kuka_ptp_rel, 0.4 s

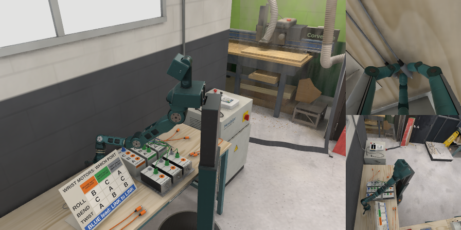R joints -2 44 48 38 -95 83, 604 79 35, 5 -2 -100, 17 -99 3, 17, tips 0 -17 151, 16 10 152, -13 7 151. Torso joints 702. Base. Camera -238 1325 1252, 22 -85 -48, -97 -24 -2

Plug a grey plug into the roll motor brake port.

PTP_REL {A1 0.01, A2 0.01, A3 0.42, A4 0.03, A5 -0.35, A6 0.27}
GRIP(2.0)
